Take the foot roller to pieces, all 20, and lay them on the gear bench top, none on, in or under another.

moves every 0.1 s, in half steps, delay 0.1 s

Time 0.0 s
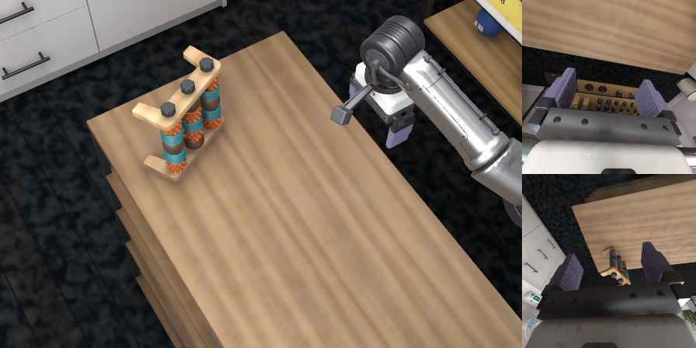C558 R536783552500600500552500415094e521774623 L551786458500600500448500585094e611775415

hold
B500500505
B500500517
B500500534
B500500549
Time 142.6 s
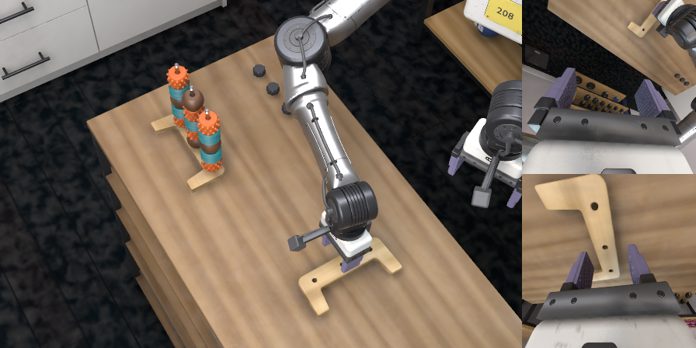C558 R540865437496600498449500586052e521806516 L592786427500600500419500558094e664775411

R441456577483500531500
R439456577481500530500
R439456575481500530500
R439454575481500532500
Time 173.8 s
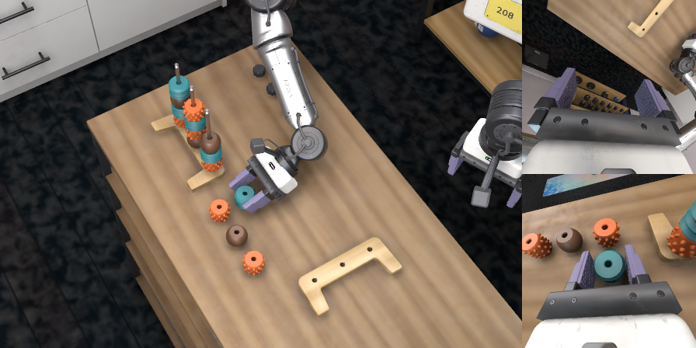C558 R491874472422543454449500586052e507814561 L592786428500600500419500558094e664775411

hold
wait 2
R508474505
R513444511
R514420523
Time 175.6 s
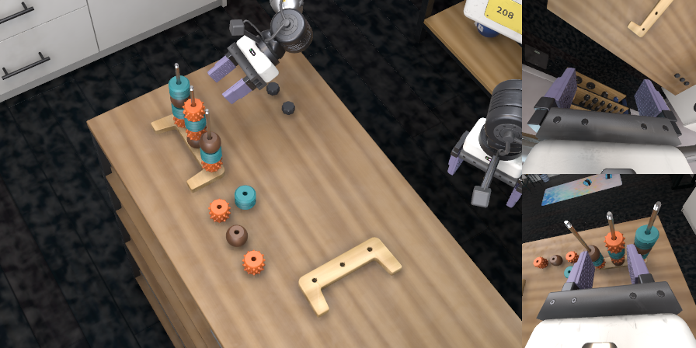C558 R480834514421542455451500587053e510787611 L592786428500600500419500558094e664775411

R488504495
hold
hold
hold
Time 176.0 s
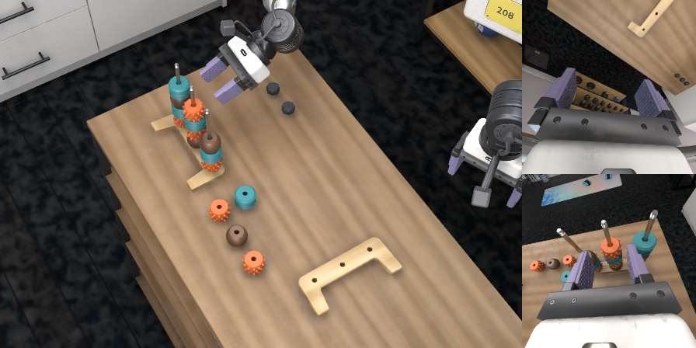C558 R477834513421542455451500587053e510787611 L592786428500600500419500558094e664775411

hold
hold
R486516495
R471532485
R460540478
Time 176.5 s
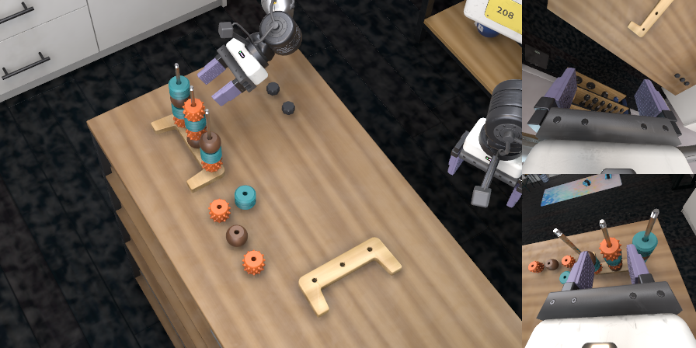C558 R475836512421542455451500587053e510788610 L592786428500600500419500558094e664775411

R458538474
R460530478
R468518481e490502475
R481508490
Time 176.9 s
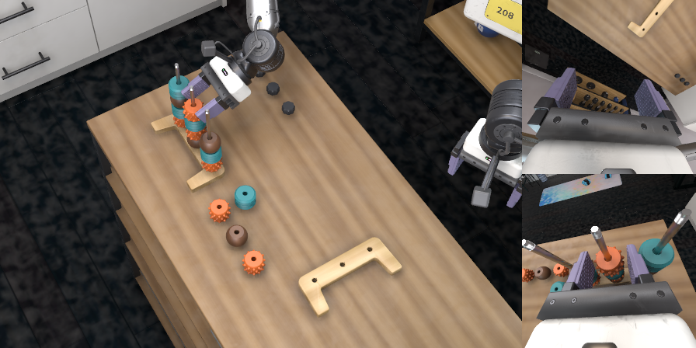C558 R466844508421542455451500587053e507791604 L592786428500600500419500558094e664775411

hold
hold
R502500500500500500475
hold
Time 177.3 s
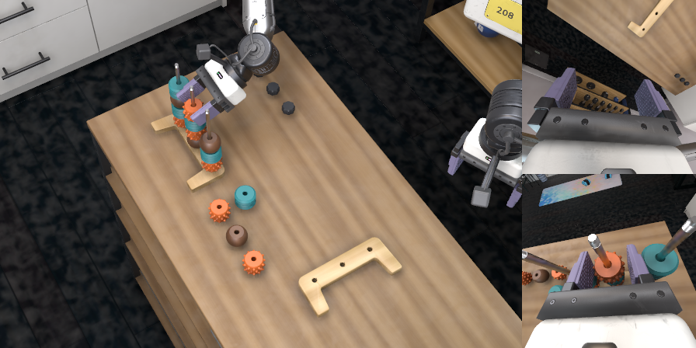C558 R465844507421542455451500587053e506791602 L592786428500600500419500558094e664775411

hold
hold
hold
hold
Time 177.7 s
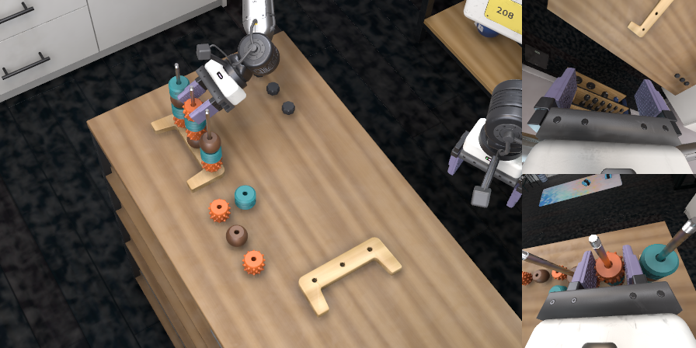C558 R465844507421542455451500587042e506791602 L592786428500600500419500558094e664775411

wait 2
R500474500
R500446500
R498416500
R498400500
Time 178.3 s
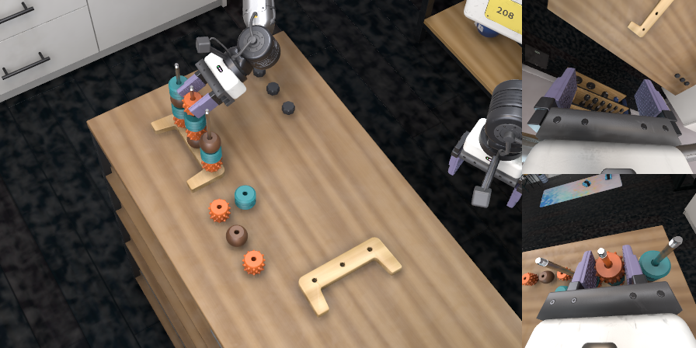C558 R465837507421542455451500587042e507789603 L592786428500600500419500558094e664775411

R500392500
R502396498
R513418487
R527450470
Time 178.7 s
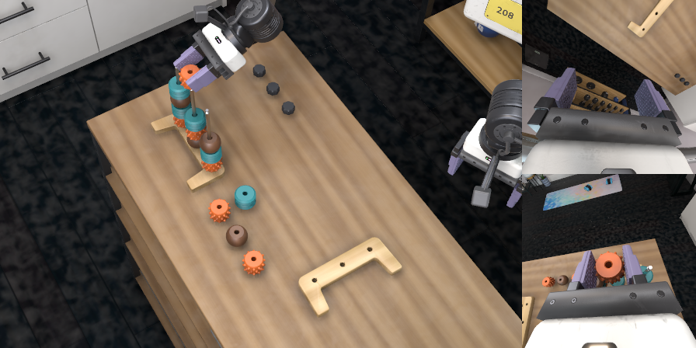C558 R465815506421542455451500587042e508784607 L592786428500600500419500558094e664775411

R549490450
R562522437
R570540430500498500500e477518424
R570542430e479518416
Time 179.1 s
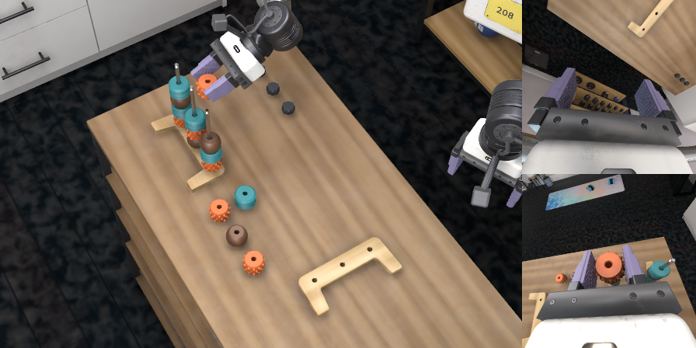C558 R476815496421542455451500587042e505785599 L592786428500600500419500558094e664775411

R566546430e482520410
R562554429e488532409
R556562431e494538409
R550570434
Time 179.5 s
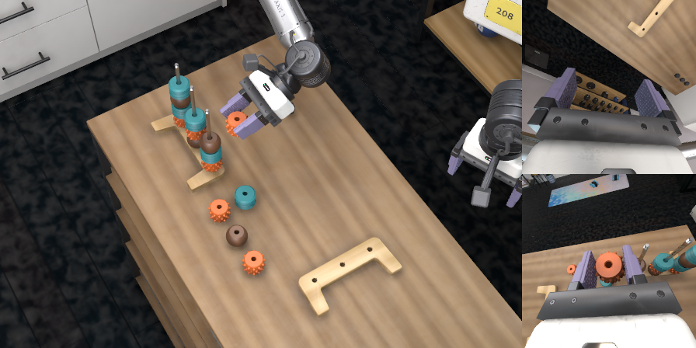C558 R489825481422542455450500587042e501790581 L592786428500600500419500558094e664775411

R538576437500498500500
R532582439
R523586442
R517590445
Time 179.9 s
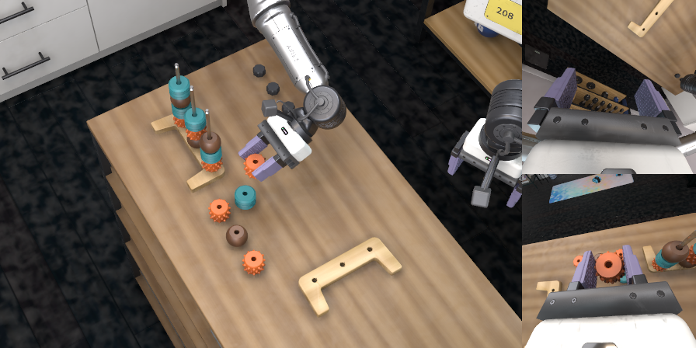C558 R497841467422542454449500586042e502800563 L592786428500600500419500558094e664775411

R512596453
R509598463500498500500
R508596477e523542464
R505588488
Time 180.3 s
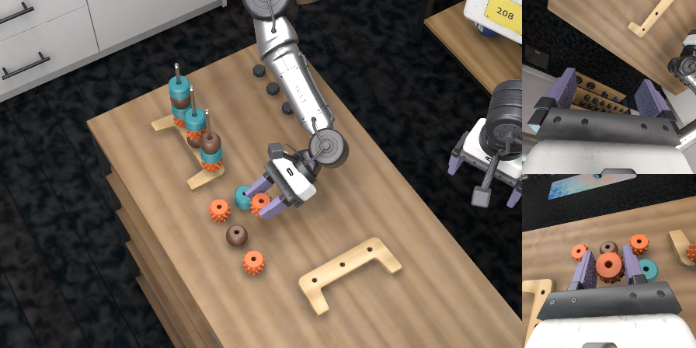C558 R499861458422542454449500586042e507811551 L592786428500600500419500558094e664775411

R500564496
R498540500
R500516502
hold
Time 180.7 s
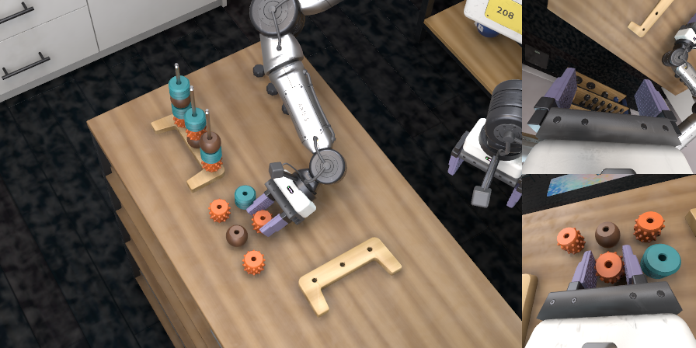C558 R500873457422542454449500586042e511817547 L592786428500600500419500558094e664775411

R500500500
hold
R500500500500500500514
R500500500500500500511
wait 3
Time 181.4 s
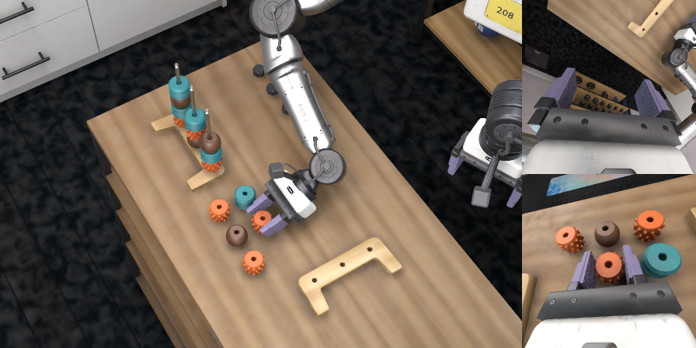C558 R500874457422542454449500586047e511818547 L592786428500600500419500558094e664775411

hold
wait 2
R506476505
R511450509
R512426519
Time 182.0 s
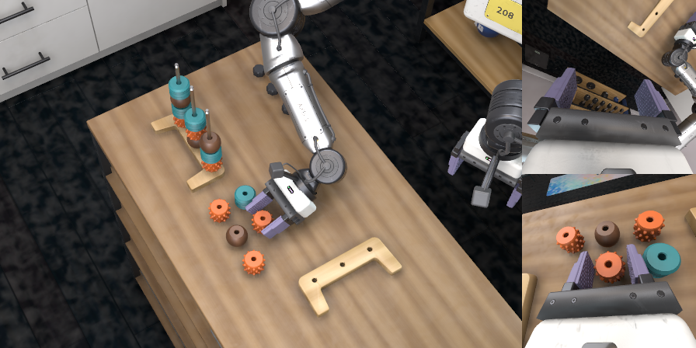C558 R500872457422542454449500586053e510817548 L592786428500600500419500558094e664775411

R509420533
R493432560
R473450580500502500500
R460460593
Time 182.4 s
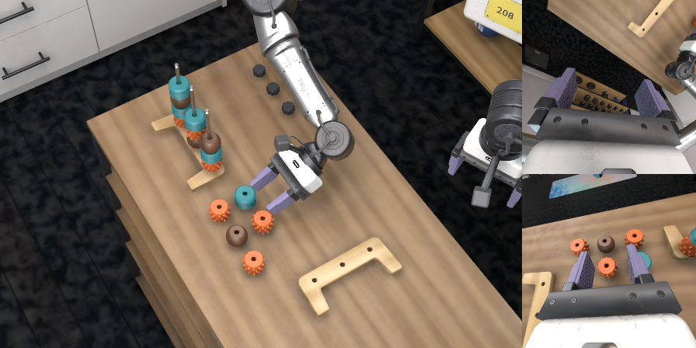C558 R502857465422542453449500586053e506810556 L592786427500600500419500558094e664775411

R460464593e485458599
R460466593e491454600
R460466591
R458466593500502500500
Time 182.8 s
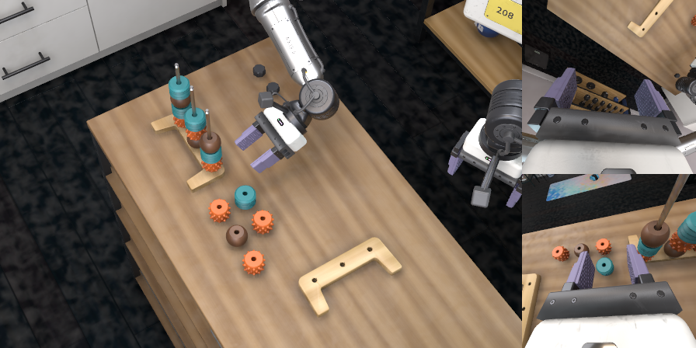C558 R494849484422542454449500586053e503801577 L592786428500600500419500558094e664775411

R460464593
R460464593
R460466593
R460466593
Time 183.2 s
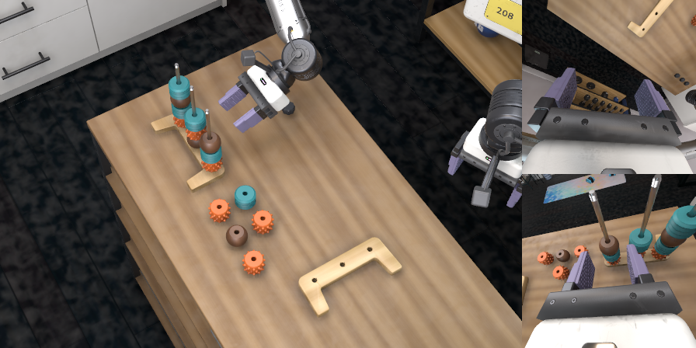C558 R485841503422542454450500586053e506792599 L592786428500600500419500558094e664775411

R460466591
R454470584500502500500
R451478572
R454492542
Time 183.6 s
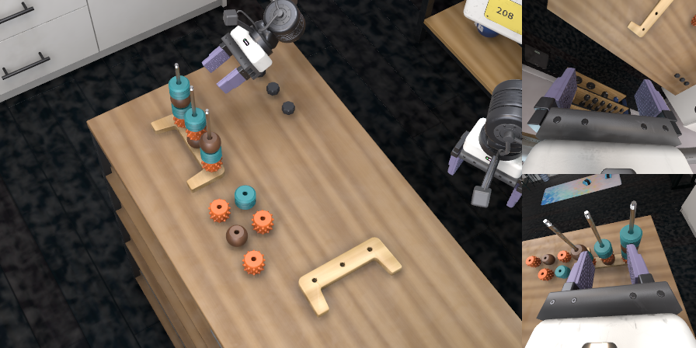C558 R477834523421542455450500587053e514784619 L592786428500600500419500558094e664775411

R461504513
R476506496
R488502497
hold
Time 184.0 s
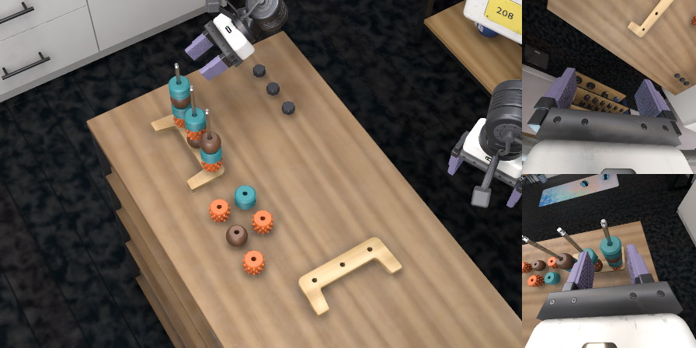C558 R469834528421542455450500587053e517782623 L592786428500600500419500558094e664775411

hold
hold
hold
hold
R489518493
